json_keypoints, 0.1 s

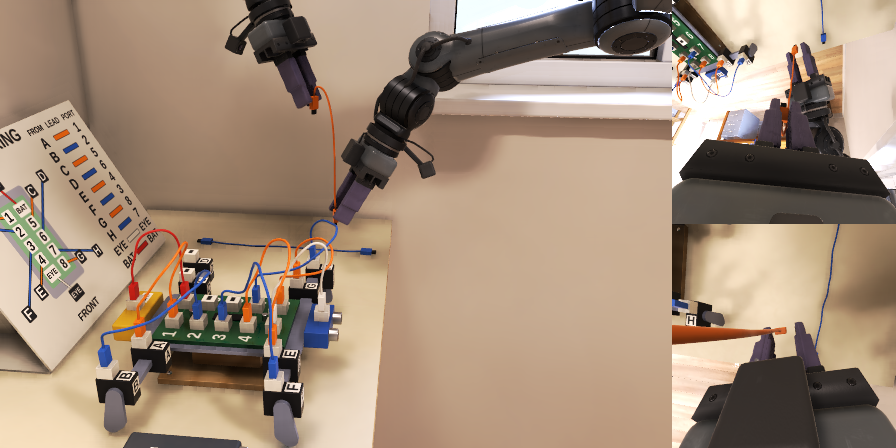R 361 177 104, -14 49 -86, 96 29 1, 29. L 366 233 293, -26 -43 -87, 85 -52 0, 13. Base. Camera -651 67 504, 92 11 -38, 12 -99 0
{"right": {"points": [378.3, 118.6, 207.4, 337.6, 170.0, 103.9, 384.9, 184.5, 104.3]}, "left": {"points": [396.7, 284.4, 396.7, 379.7, 224.4, 292.9, 351.5, 241.6, 292.8]}, "base": [0.0, 0.0, 0.000]}

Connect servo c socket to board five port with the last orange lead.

{"right": {"points": [375.2, 119.2, 207.4, 334.5, 170.6, 103.9, 381.8, 185.1, 104.3]}, "left": {"points": [396.6, 284.2, 396.6, 374.1, 227.6, 292.8, 357.0, 238.1, 292.7]}}
